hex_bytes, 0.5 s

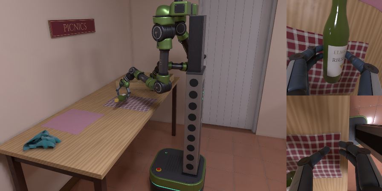R 83 625 1876, 0 100 0, 93 0 -36, 21, tips 0 -20 145, 12 18 146, -12 18 147. L -199 635 1740, -20 97 -16, -95 -15 27, 51, tips 0 34 145, 12 -34 146, -12 -34 146. Base. Camera 726, -1 34 94, 100 3 0

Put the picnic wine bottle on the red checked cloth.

800800800800800800D5B8008008008008008008008008004D76717BF8DD65C8ADB65800800800800800800800800800800800800
